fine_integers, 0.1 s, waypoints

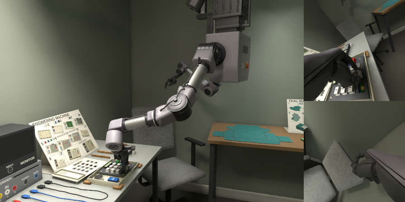R 592 -425 369, 0 0 -100, 100 0 0, 0, tips 33 78 94, 26 110 121, 5 40 64, -11 37 59, -27 36 54. L 366 491 49, 4 -15 -99, -52 84 -15, 6, tips 15 -31 125, 22 -59 126, 5 -44 67, -12 -42 59, -27 -39 54. Base. Camera -374 1344 543, 55 -82 -14, -83 -56 -1
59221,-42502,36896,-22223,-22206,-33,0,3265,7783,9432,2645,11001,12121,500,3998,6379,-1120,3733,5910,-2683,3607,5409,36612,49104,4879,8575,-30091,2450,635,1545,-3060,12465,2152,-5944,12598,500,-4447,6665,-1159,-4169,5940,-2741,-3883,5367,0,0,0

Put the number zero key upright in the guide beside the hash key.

59221,-42503,36898,-22170,-22272,48,0,3224,7843,9502,2666,10997,12124,500,4001,6370,-1099,3738,5900,-2656,3615,5401,36585,49066,4414,8679,-30197,2602,0,1735,-3868,12260,2105,-5241,12360,500,-4350,6788,-1148,-4173,5932,-2720,-3890,5360,-19,-7,-4
